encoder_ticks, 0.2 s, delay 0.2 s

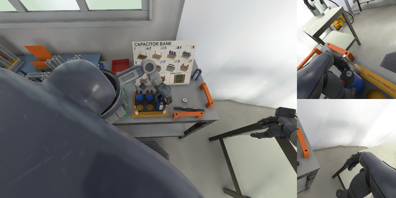R joints 58 60 -65 122 44 -98 52, 458 -216 216, 3 12 -99, 98 -18 0, 57, tips 15 11 125, 24 83 125, 6 83 125, -10 40 66, -22 40 59. L joints 80 51 -89 110 84 -83 -46, 351 188 86, -12 -3 -99, -27 96 0, 42, tips 15 -17 124, 24 -74 125, 6 -75 125, -10 -43 56, -22 -42 51. Torso joints 630. Base. Head 43 60. Camera 82 46 624, 37 34 -86, 68 -73 0
2710,2725,1312,3432,2545,928,2640,57,15,11,125,24,83,125,6,83,125,-10,40,66,-22,40,59,2959,2626,1039,3295,3009,1105,1528,42,15,-17,124,24,-74,125,6,-75,125,-10,-43,56,-22,-42,51,630,0,0,2048,2537,2726

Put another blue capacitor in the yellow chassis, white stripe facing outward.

2709,2726,1313,3432,2546,927,2640,58,15,11,125,24,83,125,6,83,125,-10,41,65,-21,40,58,2960,2626,1039,3296,3009,1103,1529,41,16,-16,124,24,-74,125,6,-75,125,-10,-44,56,-22,-42,51,630,0,0,2048,2535,2726
